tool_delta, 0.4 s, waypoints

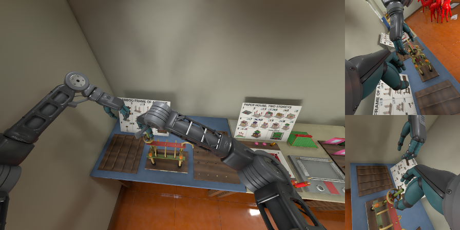R -126 482 302, -1 100 -4, -64 2 77, 67, tips 15 6 124, 24 87 126, 7 87 126, -10 40 66. L -266 453 369, 0 100 1, -100 0 -1, 34, tips 15 -22 124, 24 -72 126, 7 -72 125, -10 -40 66. Base. Camera 855, 0 76 65, 100 0 0

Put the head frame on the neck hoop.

R501499466500500500500t499500500i500500500m500501500r500500500 L500501501t500500500i500500500m500499500r500500500 B500500500
